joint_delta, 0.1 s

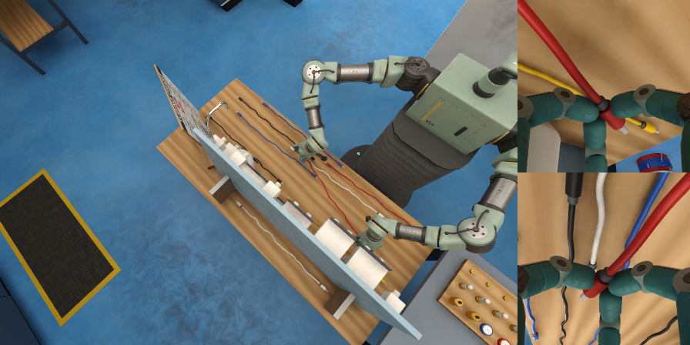R joints 88 56 -122 109 94 -88 103, 418 -392 64, -2 -28 -96, 96 -28 6, 9, tips 0 -16 133, 8 8 131, -5 9 130. L joints 89 12 -124 79 101 -77 76, 572 126 60, 18 24 -96, -93 35 -8, 9, tips 0 14 133, 10 -8 131, -3 -10 129. Torso joints 382. Base. Camera 906 -133 1301, -20 -26 -94, -70 72 -5

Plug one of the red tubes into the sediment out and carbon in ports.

R535488520559493482452491t500511493i491492492m504491494 L534573512605451524446491t500488493i490508492m504511494 B500500500
